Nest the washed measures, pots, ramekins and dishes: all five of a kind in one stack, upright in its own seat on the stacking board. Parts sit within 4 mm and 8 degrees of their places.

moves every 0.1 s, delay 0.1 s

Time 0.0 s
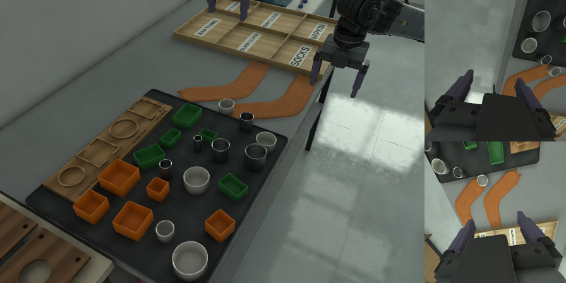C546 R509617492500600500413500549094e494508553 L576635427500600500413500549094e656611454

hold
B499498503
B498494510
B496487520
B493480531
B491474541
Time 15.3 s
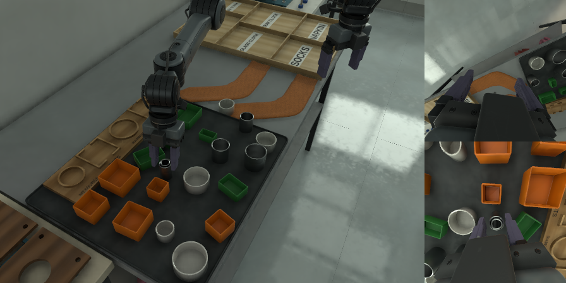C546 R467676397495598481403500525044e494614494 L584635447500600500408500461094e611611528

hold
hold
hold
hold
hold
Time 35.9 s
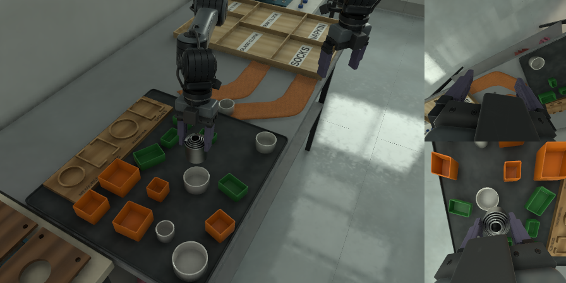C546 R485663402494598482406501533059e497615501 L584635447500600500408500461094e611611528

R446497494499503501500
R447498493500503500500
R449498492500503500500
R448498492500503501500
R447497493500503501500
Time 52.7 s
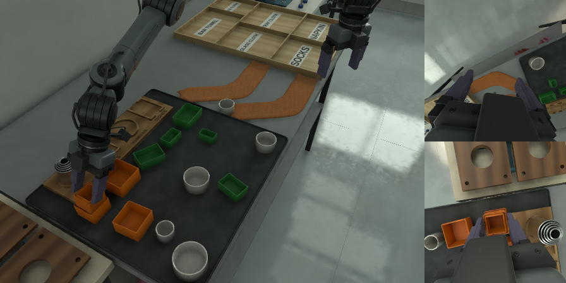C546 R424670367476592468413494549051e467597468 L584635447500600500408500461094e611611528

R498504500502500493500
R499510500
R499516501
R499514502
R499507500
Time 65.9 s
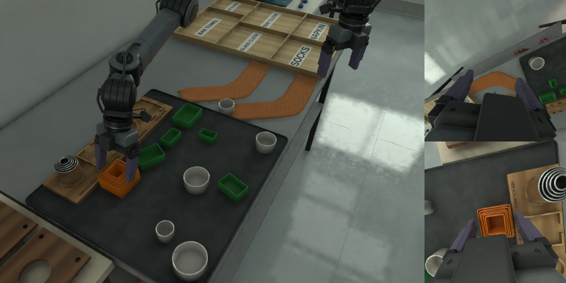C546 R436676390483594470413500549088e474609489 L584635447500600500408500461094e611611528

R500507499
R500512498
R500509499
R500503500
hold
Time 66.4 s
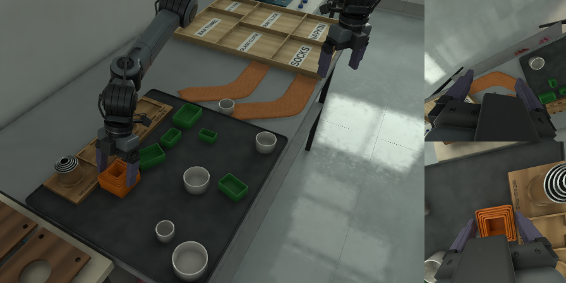C546 R435680389483594470413500549088e474609488 L584635447500600500408500461094e611611528

hold
R500500500500500500483
hold
hold
hold
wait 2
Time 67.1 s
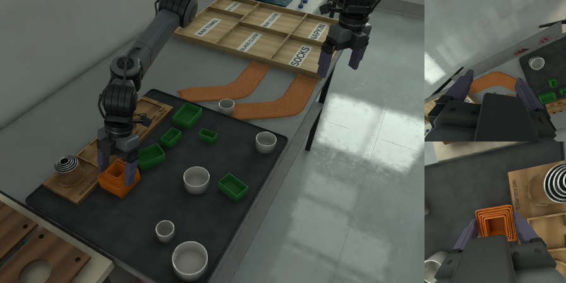C546 R435680390483594470413500549077e474609488 L584635447500600500408500461094e611611528

R500494500500500500492
R501484500
R496474505
R486469515502500500500
R476475526504500501500
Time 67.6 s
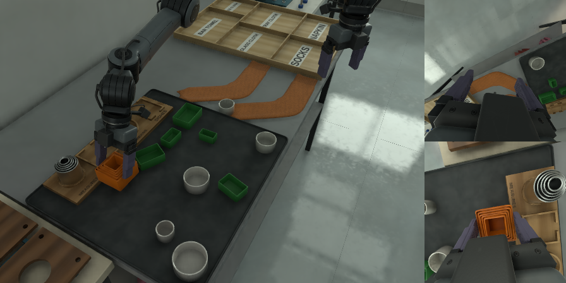C546 R434672391483594470413500549077e475609490 L584635447500600500408500461094e611611528

R470488535505500501500
R468498539505500501500
R470503537505500502500
R476506529504500502500
R485508518
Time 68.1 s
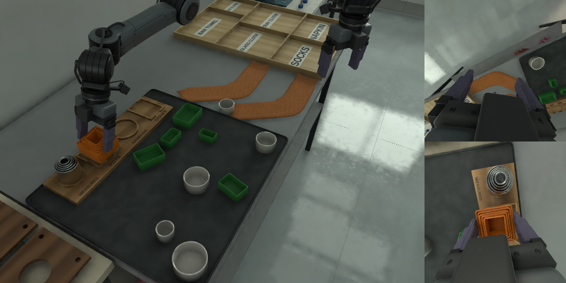C546 R418668410481596479413493548077e474610496 L584635447500600500408500461094e611611528

R493507509501500500500
R498503504501500500500
hold
hold
hold
R500503499
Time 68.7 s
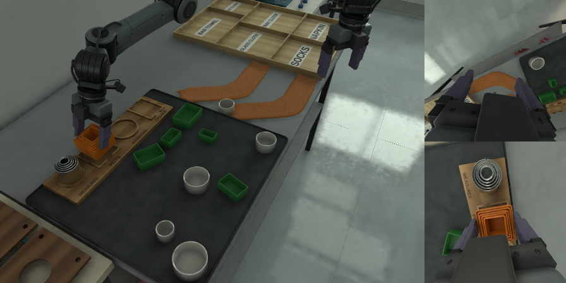C546 R415671414481596480413492548077e473610499 L584635447500600500408500461094e611611528

R500506499
R500507499
R500506498
R500503496
R501500496
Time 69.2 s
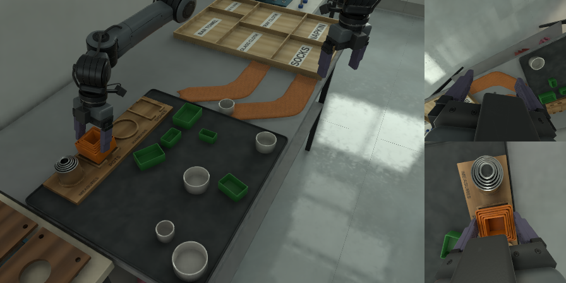C546 R416674413481596480413492548077e471610499 L584635447500600500408500461094e611611528

R501501498497500499500
R500503501494500498500
R500504501493500498500
R500505501493500499500
R501506502
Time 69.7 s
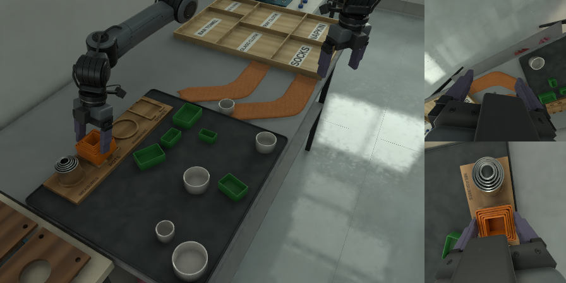C546 R415675413483595474413498549077e473610499 L584635447500600500408500461094e611611528

R501506502
R500503501500500500500
hold
hold
hold
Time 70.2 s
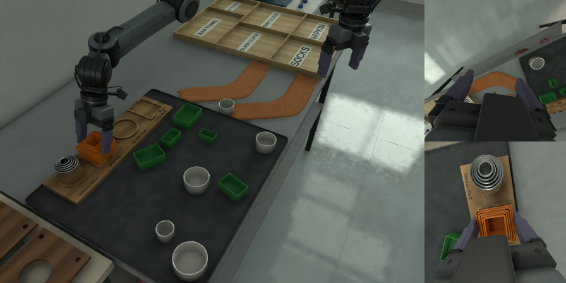C546 R416676413483594470413500549077e474611501 L584635447500600500408500461094e611611528

R500501500500500500514
R500501500500500500512
hold
hold
hold
hold
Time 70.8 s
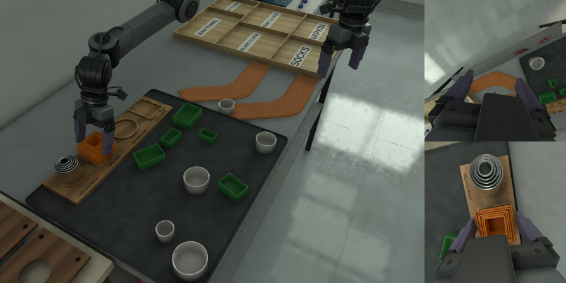C546 R415677413483594470413500549089e474611501 L584635447500600500408500461094e611611528

R500494500
R501482499
R504471495
R509462488
R518466479
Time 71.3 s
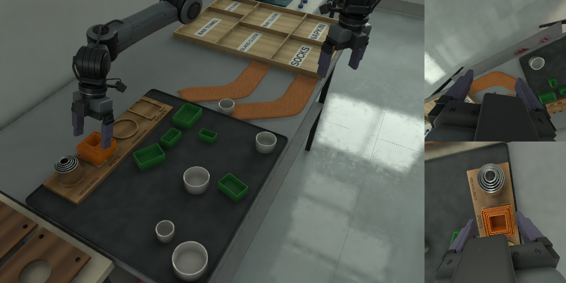C546 R417667412483594470413500549089e476611500 L584635447500600500408500461094e611611528

R528481468
R533494462
R533500460
R533502461
R534501461
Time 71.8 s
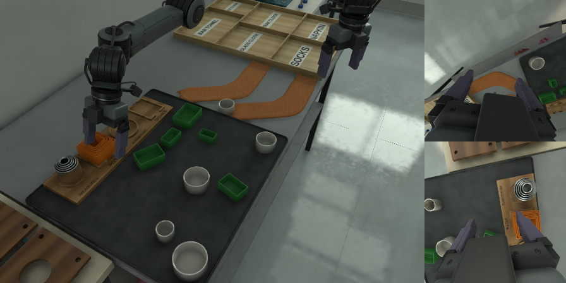C546 R433660394483594470413500549089e478611491 L584635447500600500408500461094e612611528

R535500460
R534501459
R533501460
R534501460
R536505461
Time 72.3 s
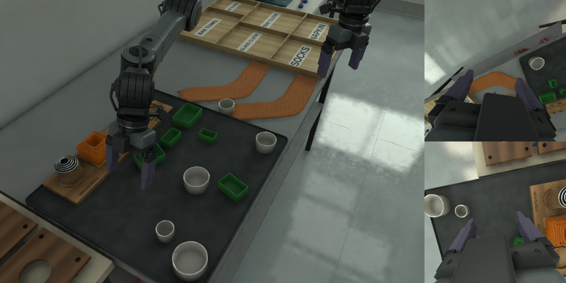C546 R452661371483594470413500549089e477607478 L584635447500600500408500461094e612611528

R535510462
R532516465
R528521468
R520522477
R510520489
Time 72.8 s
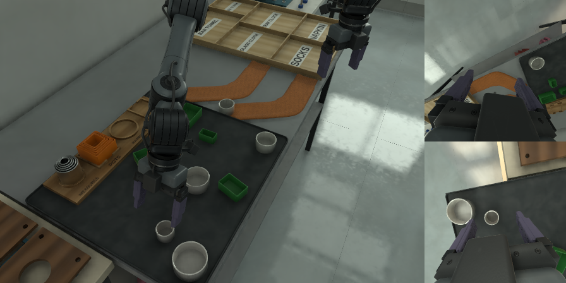C546 R469669352483594470413500549089e483597458 L584635447500600500408500461094e612611528

R504515498
R501508501
hold
R500500500
hold
R500500500500500500463
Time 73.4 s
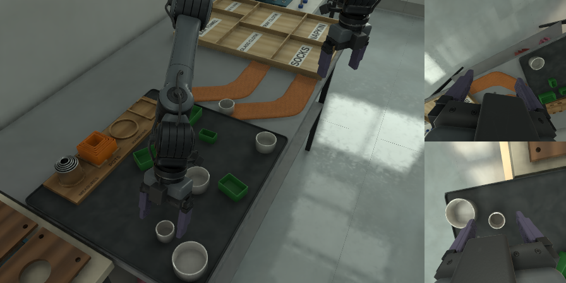C546 R471674351483594470413500549089e485594453 L584635447500600500408500461094e611611528

R500500500
hold
hold
hold
hold
hold
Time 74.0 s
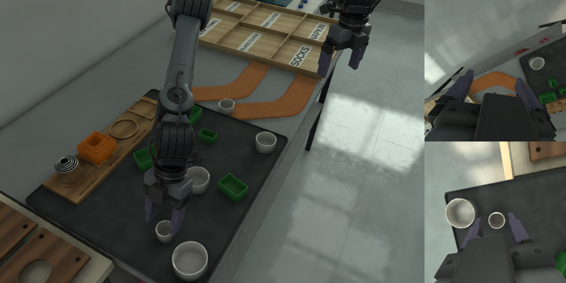C546 R471674351483594470413500549052e485594453 L584635447500600500408500461094e611611528

hold
R500502499
R500507498
R499510498
R499511499
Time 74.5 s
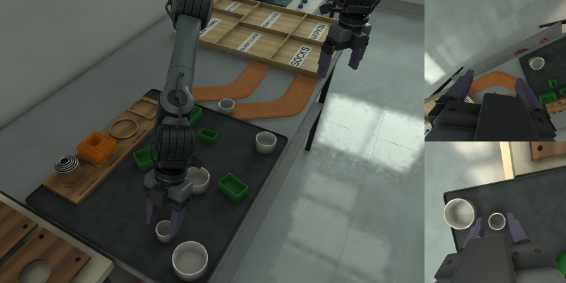C546 R471676350483594470413500549052e486593452 L584635447500600500408500461094e611611528

R499510501
R500508501
R500505500
hold
hold
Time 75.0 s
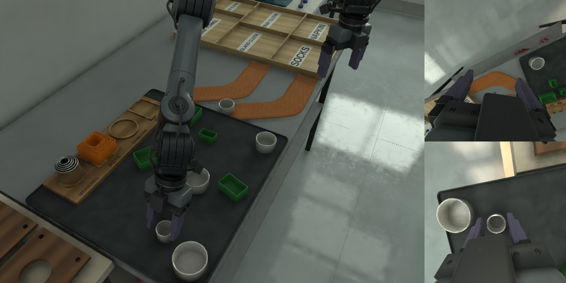C546 R470681350483594470413500549052e487590448 L584635447500600500408500461094e611611528

hold
hold
R500500500500500500484
hold
hold
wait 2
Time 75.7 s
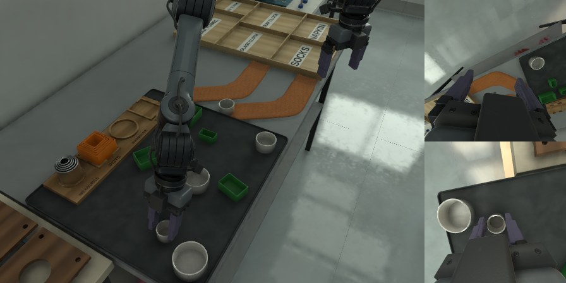C546 R470681350483594470413500549043e487590448 L584635447500600500408500461094e611611528

hold
R501495502500500500493
R501484505500501500500
R504479513500502500500
R508479525499503500500
R512482535499504500500e492528546
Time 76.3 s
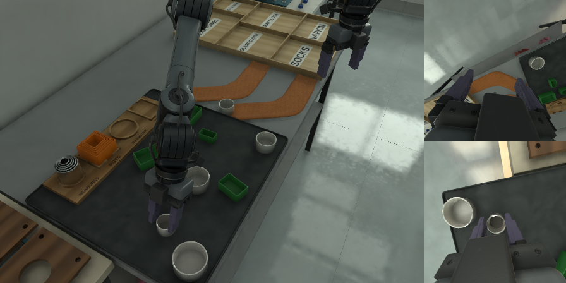C546 R471675353483594470413500550043e485596456 L584635447500600500408500461094e611611528

R513487542500505500500
R514490545500506500500
R516493546499506500500
R517495547499506501500
R516497546500507501500
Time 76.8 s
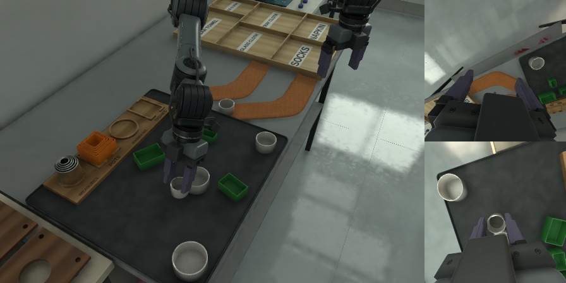C546 R479667376480593470418501558043e482609482 L584635447500600500408500461094e611611528

R515499546500507500500
R514501546499506500500
R514502548499506501500
R513502548499506501500
R514501547500506501500
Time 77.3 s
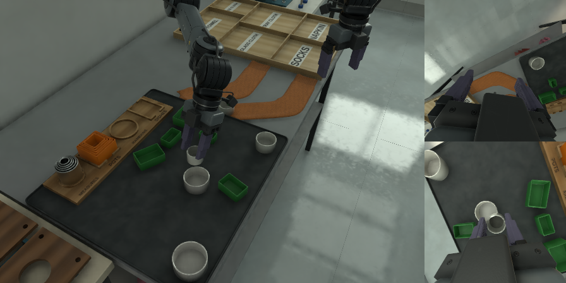C546 R487666402475592471426501567043e474611504 L584635447500600500408500461094e611611528

R516501547500506501500
R518500546499506500500
R517500546499506500500
R516501546500506501500
R516502545500506501500
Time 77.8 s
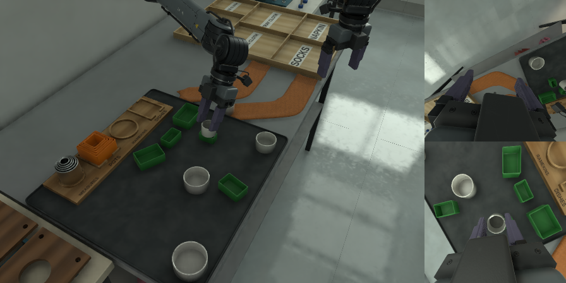C546 R495666428471592472434502575043e455601511 L584635447500600500408500461094e611611528

R516502546500506501500
R517502546500506500500
R517501545500506500500e491487469
R516502543500506501500e498493473
R513503538500506501500e503498478
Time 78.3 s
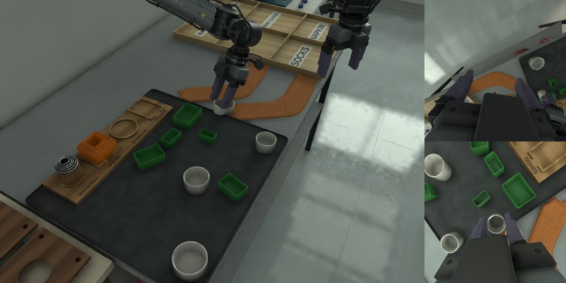C546 R504667454466591475443502582043e442590494 L584635447500600500408500461094e611611528

R509506527500504500500e506502487
R506508517500502500500e505503494
R503506507
R501502501
hold
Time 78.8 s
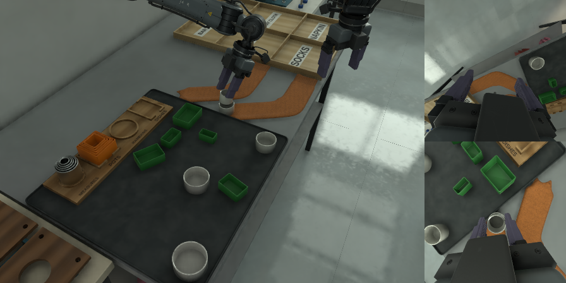C546 R508670468464590477449501586043e444590487 L584635447500600500408500461094e611611528

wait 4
R501500499
hold
hold
hold
R500503501
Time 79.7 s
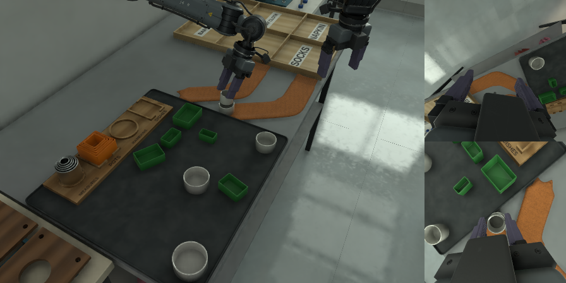C546 R508670467464591477449501586043e444590487 L584635447500600500408500461094e611611528

R500506501
R500507501
R500506501
R501504502
R502501503
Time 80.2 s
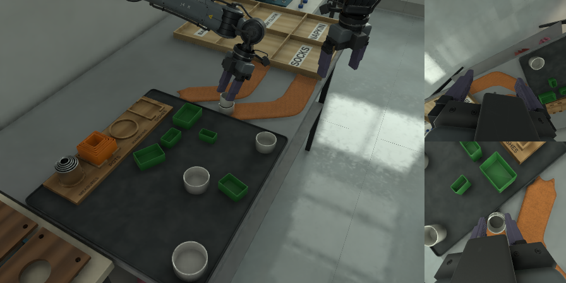C546 R508673468464590477449501586043e445591487 L584635447500600500408500461094e611611528

R501501501500500499500
R500501499501500498500
R499501500502500497500
R499502501502500497500
R499502499502500497500
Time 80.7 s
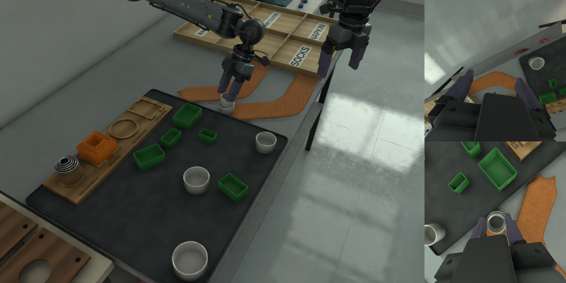C546 R509674468467592479449501586043e444591490 L584635447500600500408500461094e611611528

R499502498502500496500
R499503499502500496500
R499503499501500497500
R500502499501500497500
R500502499502500497500
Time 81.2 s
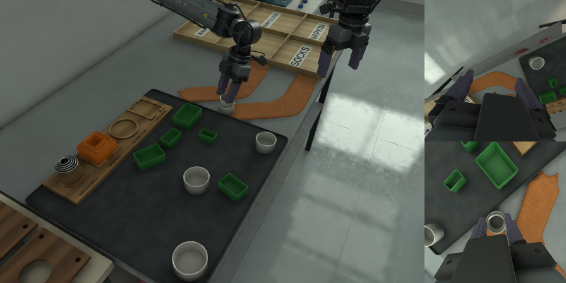C546 R508675468473595482449501586043e443592502 L584635447500600500408500461094e611611528

R499507500
R500510500
R500509499
R500506500
hold
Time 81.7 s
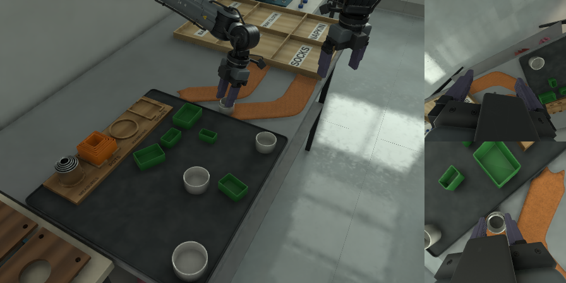C546 R508679468475596484449501586043e445594510 L584635447500600500408500461094e611611528

hold
hold
R500500500500500500519
hold
hold
hold
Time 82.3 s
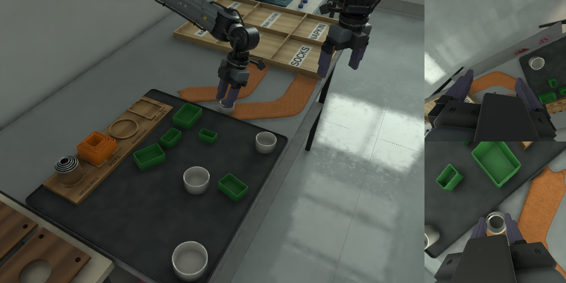C546 R508680468475596484449501586043e446595510 L584635447500600500408500461094e611611528

hold
hold
hold
R501503499
R501506499
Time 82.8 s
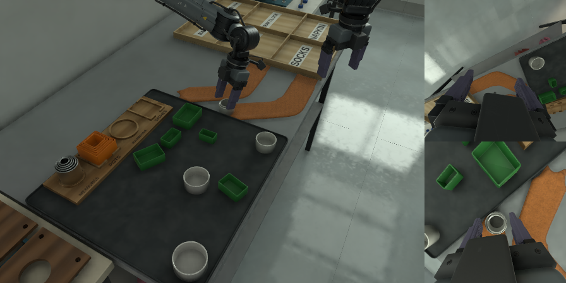C546 R508680468475596484449501586062e446595510 L584635447500600500408500461094e611611528

R501505500
hold
R500500500
hold
R500500500500500500483
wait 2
